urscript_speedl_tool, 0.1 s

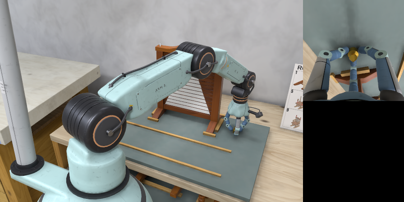R 353 753 1027, 0 100 -1, -95 0 -30, 29, tips 0 -22 147, 20 12 146, -19 11 147. Base. Camera 787, -1 50 87, 100 3 0

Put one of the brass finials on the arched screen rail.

speedl(in_tool([0.000, 0.000, 0.000, 0.00, 0.00, 0.00]), a=5)
rq_move(239)
set_thumb([0.000, 0.000, 0.000])
set_index([-0.014, -0.012, 0.000])
set_middle([0.018, -0.011, 0.000])
set_base([0.000, 0.000, 0.00])
